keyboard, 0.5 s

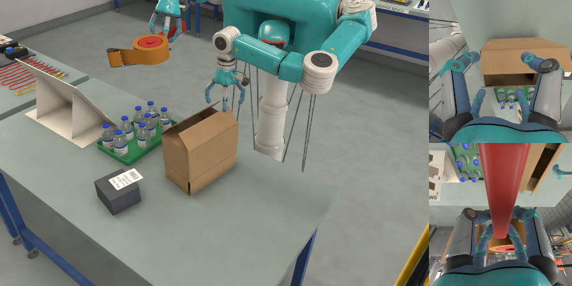R -159 478 1174, -19 94 -28, 19 -24 -95, 27, tips 0 -20 121, 20 0 121, 0 20 123, -21 0 122. L 44 658 1089, 0 100 1, -3 1 -100, 90, tips 0 52 123, 52 0 123, 0 -51 123, -52 0 123. Base. Camera 969, 1 61 79, 100 -1 0

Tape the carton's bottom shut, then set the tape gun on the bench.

R> d1 x15 ring 0 1 0 L> d1 s1 B -2 0 0.0
